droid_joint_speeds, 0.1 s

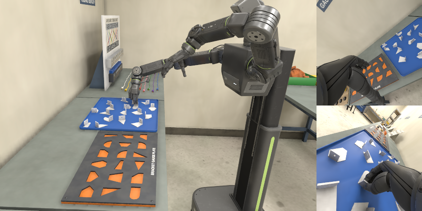R joints 73 41 -92 39 131 -68 -91, 602 -336 31, 0 0 -100, 27 96 0, 0, tips 13 32 104, 20 45 105, 6 44 106, -8 34 55, -18 33 50. L joints 141 40 -120 125 87 -67 82, 459 117 324, 0 0 -100, -100 0 0, 81, tips 13 10 103, 18 -89 104, 3 -90 105, -11 -90 102, -24 -88 86. Torso joints 760. Base. Camera 695 1153 571, -15 -92 -35, -99 15 4

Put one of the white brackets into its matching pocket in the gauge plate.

[0.09, 0.07, -0.01, 0.14, -0.03, -0.02, 0.10, 1.00, 0.000, 0.000, 0.000, -0.003, -0.014, -0.005, 0.000, 0.000, 0.000, 0.000, 0.000, -0.012, 0.003, 0.000, -0.009, 0.00, 0.00, 0.00, 0.01, 0.00, 0.00, 0.00, 0.00, 0.000, 0.000, 0.000, 0.000, 0.000, 0.000, 0.000, 0.000, 0.000, 0.000, 0.000, 0.000, 0.000, 0.000, 0.000, 0.000, 0.000, 0.000, 0.00]
